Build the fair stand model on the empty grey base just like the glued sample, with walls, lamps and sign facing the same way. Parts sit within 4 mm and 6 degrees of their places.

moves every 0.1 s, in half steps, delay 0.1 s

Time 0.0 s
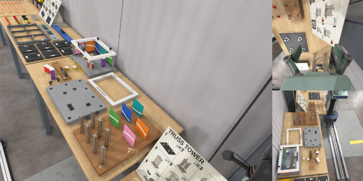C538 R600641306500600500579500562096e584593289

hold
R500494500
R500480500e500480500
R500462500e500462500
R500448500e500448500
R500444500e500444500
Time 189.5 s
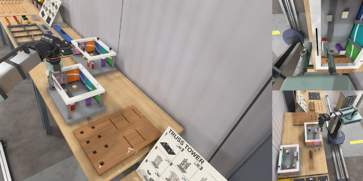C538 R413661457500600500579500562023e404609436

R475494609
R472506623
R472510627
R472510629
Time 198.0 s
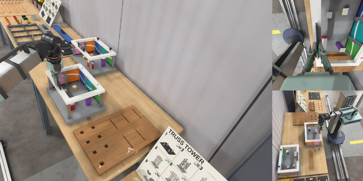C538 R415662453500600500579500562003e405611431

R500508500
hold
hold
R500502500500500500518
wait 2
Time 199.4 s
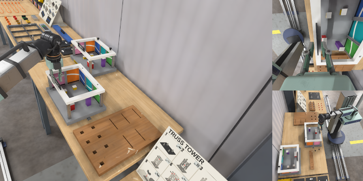C538 R415657453500600500579500561024e405607431

R476484562500534500500
R473504576500540500500
R469514583500544500500
R469516585500546500500
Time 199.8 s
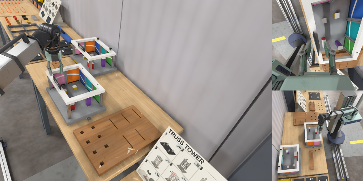C538 R412652463500600500589500546042e403602440

R469516585500546502500
R469516583500546500500
R469516585500544500500
R467518584500544500500
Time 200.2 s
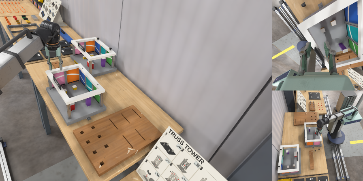C538 R406655477500600500598500520042e399604454

R469518585502544500500
R469518583502546500500
R469518583502546500500
R467526582500544500500
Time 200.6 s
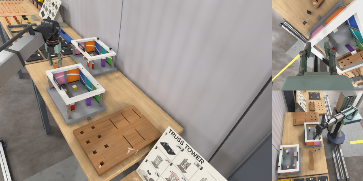C538 R401658492500600500600500493042e394607468

R470540579500542500500
R474564572500538500500
R477592560500532500500
R482612547500526500500
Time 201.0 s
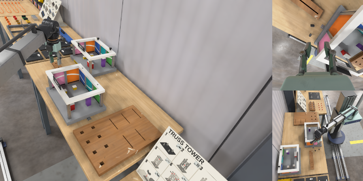C538 R395665506500600500595500468042e390612482

R487624536502520500500
R490618522502512500500
R495602511
R497576503
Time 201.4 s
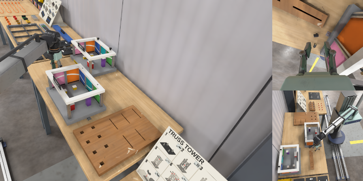C538 R393685513500600500590500456042e387630489

R500548500
R500526500
hold
hold
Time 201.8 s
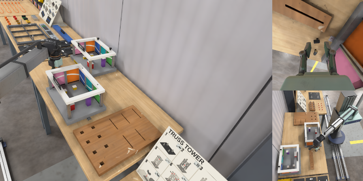C538 R392696513500600500589500455042e387639489

R500500500
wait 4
R498514501500494500500
R497528503500486500500
R497536505
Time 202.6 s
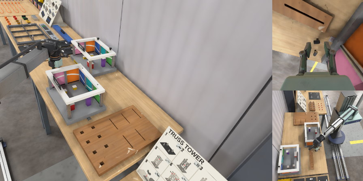C538 R392697513500600500590500457042e387640489

R497534503500492500500
R500526500
R500518500
hold
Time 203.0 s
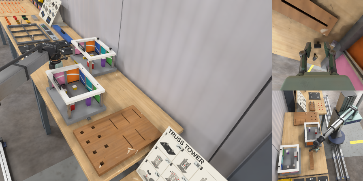C538 R392703514500600500592500461042e387645489

hold
hold
R500500500500500500470
hold
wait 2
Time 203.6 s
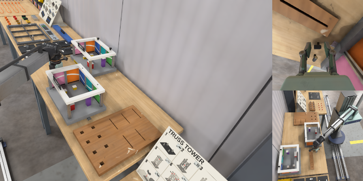C538 R392703514500600500592500461038e387646490

hold
hold
R500496500
R500490500
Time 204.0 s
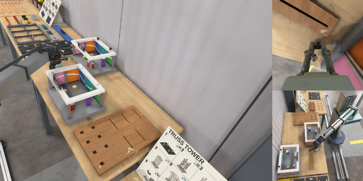C538 R392703514500600500592500461020e387646489

R500482500
R500472500
R500468500
R500470498
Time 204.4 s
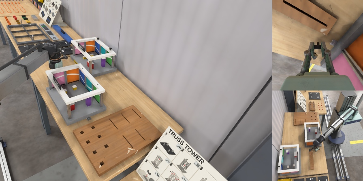C538 R392700514500600500592500461020e387644489

R500478500
R500488500
hold
hold
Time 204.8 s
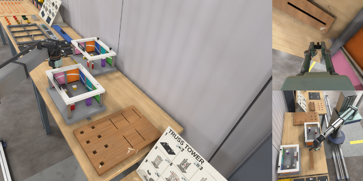C538 R392696514500600500592500461020e387640489

hold
R505464503500498500500
R514430510500492500500
R536408521500480500500
R556412530500468500500
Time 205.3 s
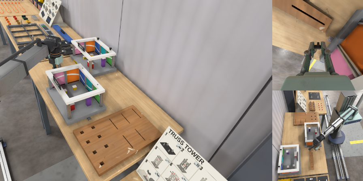C538 R393689515500600500593500464020e388635490

R573420537500458500500
R579424532500454500500
R579426524498452500500
R577428513498452500500
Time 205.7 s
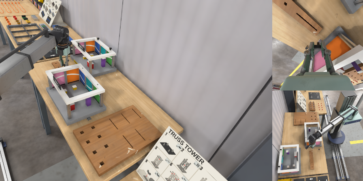C538 R405675521500600500599500487020e398622496

R576430502500452500500
R574434494500452500500
R571442481500452498500
R569452472500452498500
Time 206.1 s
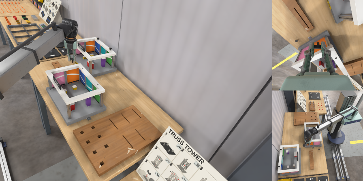C538 R418663521500600500599500517020e410611498

R565460461500452500500
R563466452498452500500
R560474443498454500500
R555482437498456500500
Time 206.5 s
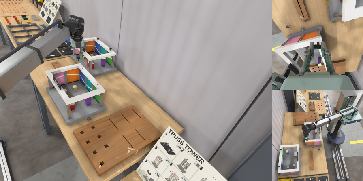C538 R431655513500600499588500547020e422603490

R545504445500466500500
R531526458500476500500
R516536477
R507530489
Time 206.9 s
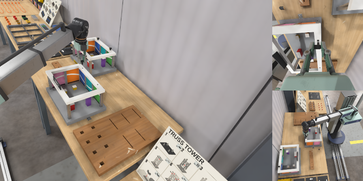C538 R437657505500600500579500561020e427604484

R500516498500498498500
hold
R500502502
hold
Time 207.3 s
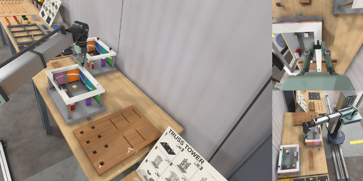C538 R437660505501600500578499562020e427608482

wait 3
R500506498
R500512498
R500516500
R500518500
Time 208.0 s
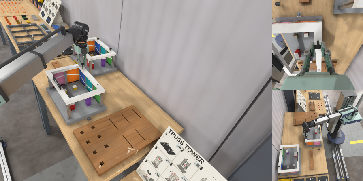C538 R438662504501600500578499562020e427609482

R500520500
R500522500
R500516500
hold
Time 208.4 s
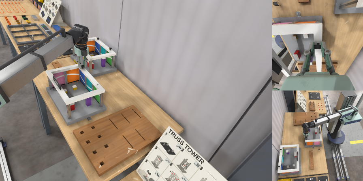C538 R438665505501600500578499562020e427611482

hold
hold
R500504500500500502521
hold
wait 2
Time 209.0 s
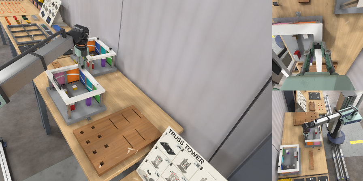C538 R437665504500600500578500562027e427612482

hold
hold
R500482502
R499450504500498500500
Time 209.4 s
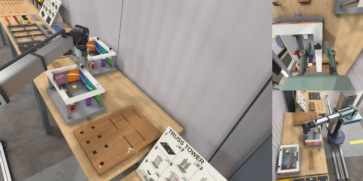C538 R437665504500600500578500562042e427612482

R491432512500494500492
R479440526500484500500
R465472543500474500500
R453502558500464500500
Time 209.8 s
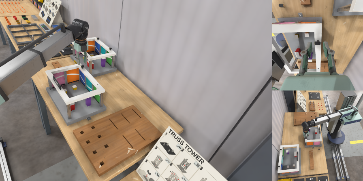C538 R436656506500600500576500565033e426604484

R445520563500458500500
R439528561500454500500
R441532553500454500500
R439532545500452500500
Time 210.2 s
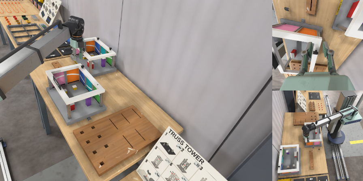C538 R427658516500600500559500581034e419606494

R442534535500452500500
R440536526500452500500
R442538518500454500500
R442540510500454502500
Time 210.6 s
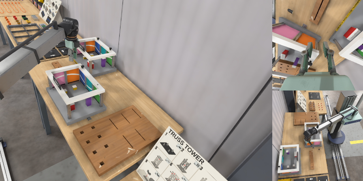C538 R416665524501600499530500595034e407612501

R442538502500454502500
R442538494501454502500
R440538485502454500500
R442540477502454500500
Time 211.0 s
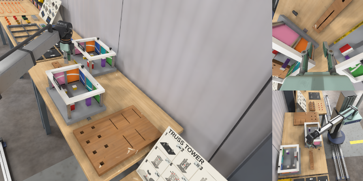C538 R407670524500600499506501600034e400617501

R444540468500452500500
R444540459500452500500
R444538451500452500500
R444538445500454500500
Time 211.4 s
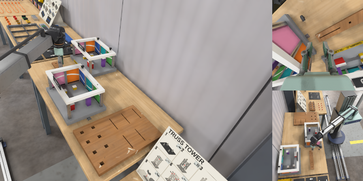C538 R397677519500600500477500597034e391623495

R444540437500454500500
R447544431500456500500
R458550438500464502500
R470560453500474502500
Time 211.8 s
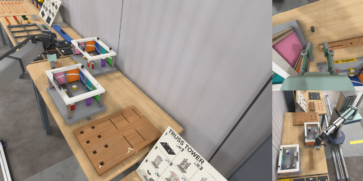C538 R386686507500600500449500586034e381631481

R482560473500484502500
R491548487
R497528497500498500500
hold
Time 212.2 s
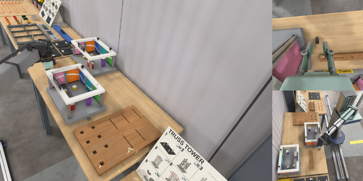C538 R383694502500600500441500581034e379638478

hold
hold
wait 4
R500514498500498500500
R501528496
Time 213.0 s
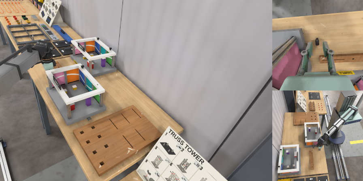C538 R383696502500600500441500581034e379639478

R503538497
R502536499500498500500
R500526500
R500516500
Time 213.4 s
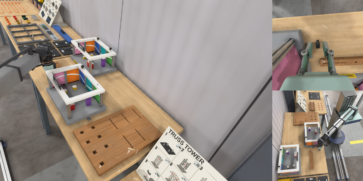C538 R383701502500600500440500580034e379644477

hold
R500504500
hold
R500500500500500500473
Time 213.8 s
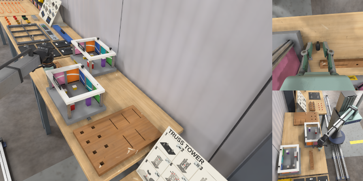C538 R383703502500600500440500580034e379646477

R500500500
hold
hold
hold
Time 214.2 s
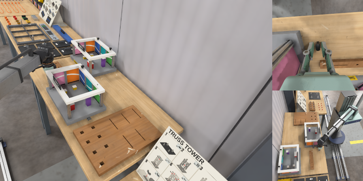C538 R383703502500600500440500580014e379646477

hold
R500496500
R500492500
R500482500
R500472500
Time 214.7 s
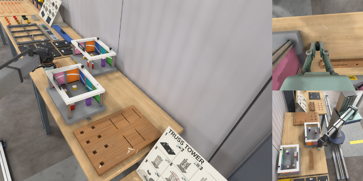C538 R383703502500600500440500580012e379645477

R500468500
R500470500
R500478500
hold
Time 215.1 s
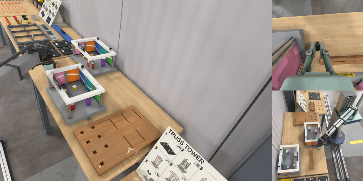C538 R383698502500600500440500580012e379641477

hold
hold
hold
R518470511500512500500
R536440521500524500500
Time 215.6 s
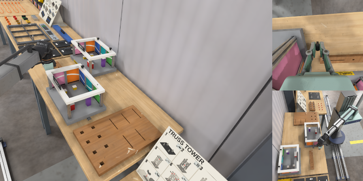C538 R383696502500600500440500580012e379640477

R556414532500538500500
R564412534500542500500
R568414533500546500500
R566420531500546500500
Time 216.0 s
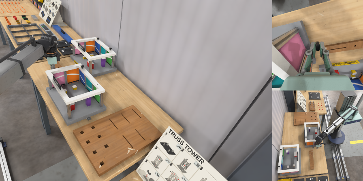C538 R391684507500600500455500589012e386629482

R565422529500548500500
R564424526500546500500
R562430524500546500500
R563436520500546500500
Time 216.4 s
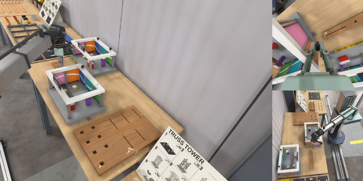C538 R402670512499600500482500598012e397617488

R562452517498548500500
R560466515498548500500
R559478513498546500500
R557484510500546498500
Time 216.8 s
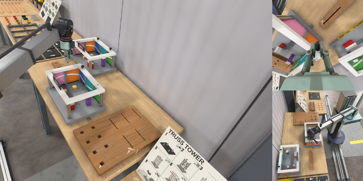C538 R413661515499600500511500599012e406609492

R554488507500546498500
R555490503500546498500
R553492501500546500500
R552492497500546500500
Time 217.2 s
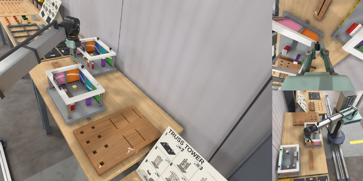C538 R423658516500600500538500593012e415606493

R551494494500548500500
R549494492500548500500
R546494489500546500500
R547494487500546500500
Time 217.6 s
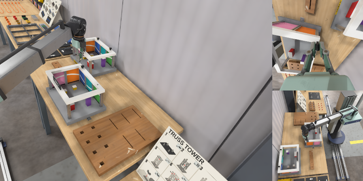C538 R432657516500600500562500578012e423605493

R546494482500546500500
R544496482500546500500
R545496478500546500500
R543496476500546500500
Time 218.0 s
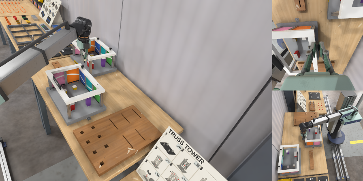C538 R440656513500600500581500558012e430604491

R540496473500546500500
R539496468500548500500
R539496466498548500500
R538496464498546500500
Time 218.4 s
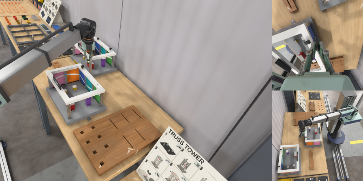C538 R447656508499600500594501533012e437604486

R536496462498546500500
R535496457500546500500
R534494455500546500500
R531496452500546500500
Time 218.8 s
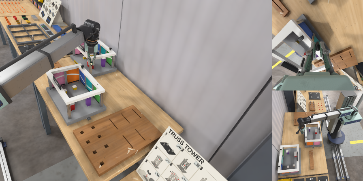C538 R454655501499600500600501502012e443603479

R531496450500546500500
R530496448500548500500
R529496443498548500500
R527496441498548500500
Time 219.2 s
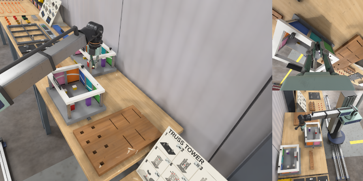C538 R459654493499600500597501477012e447603472

R526496438498546500500
R524496436500546500500
R525496432500546500500
R524496430500546500500
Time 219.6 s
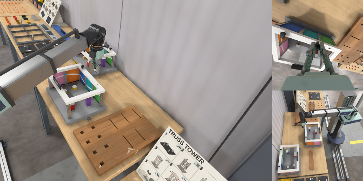C538 R464653483499600500587500451012e451602463

R522498429500544500500
R519504433498542500500
R514522446498534500500
R510538461498524500500
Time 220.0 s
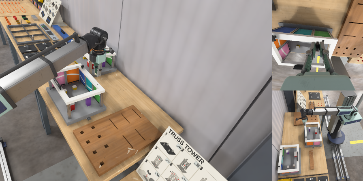C538 R468653471499600500571501429012e454602451

R503540478
R502532490500506500500
hold
hold
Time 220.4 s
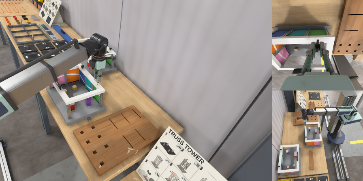C538 R469660465499600499562500422012e454608446

R500502500
hold
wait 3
R498504500
R496510499
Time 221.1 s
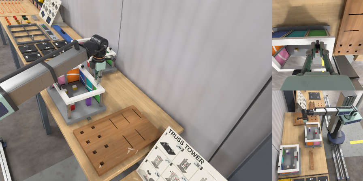C538 R469660465499600499562500422012e454608446

R496514499
R498516500
R500518500
R500522500
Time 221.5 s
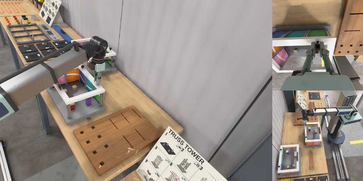C538 R468662465499600499562500422012e454610446

R500518502
hold
R500502500
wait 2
R500502500500500500522
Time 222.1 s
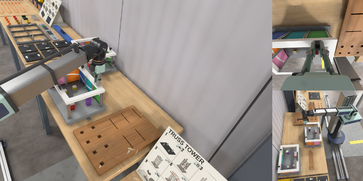C538 R468665465499600500562500422012e454612446

hold
hold
hold
hold
hold
